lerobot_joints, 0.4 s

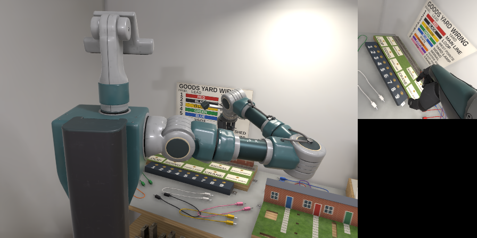R joints 8 81 5 124 71 -74 31, 457 -329 254, 0 0 -100, 100 6 0, 33, tips 15 13 125, 16 78 125, 6 44 75, -10 40 66, -21 39 60. Torso joints 729. Camera -616 -199 675, 95 4 -30, 5 -100 2
{"j1.pos": 8.0, "j2.pos": 81.0, "j3.pos": 5.4, "j4.pos": 123.8, "j5.pos": 71.2, "j6.pos": -74.2, "j7.pos": 30.5, "grip.pos": 34, "thumb_x.pos": 15.2, "thumb_y.pos": 13.0, "thumb_z.pos": 124.7, "index_x.pos": 15.5, "index_y.pos": 77.9, "index_z.pos": 125.5, "middle_x.pos": 5.9, "middle_y.pos": 44.0, "middle_z.pos": 74.8, "ring_x.pos": -10.1, "ring_y.pos": 40.1, "ring_z.pos": 66.3, "little_x.pos": -21.4, "little_y.pos": 39.3, "little_z.pos": 59.8, "t1.pos": 729.3}

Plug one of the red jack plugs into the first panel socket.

{"j1.pos": -0.3, "j2.pos": 75.4, "j3.pos": 20.2, "j4.pos": 107.7, "j5.pos": 77.5, "j6.pos": -76.2, "j7.pos": 5.9, "grip.pos": 18, "thumb_x.pos": 15.3, "thumb_y.pos": 25.1, "thumb_z.pos": 124.7, "index_x.pos": 15.6, "index_y.pos": 69.4, "index_z.pos": 125.5, "middle_x.pos": 5.8, "middle_y.pos": 43.1, "middle_z.pos": 75.2, "ring_x.pos": -10.1, "ring_y.pos": 40.2, "ring_z.pos": 66.6, "little_x.pos": -21.2, "little_y.pos": 39.3, "little_z.pos": 59.8, "t1.pos": 728.4}
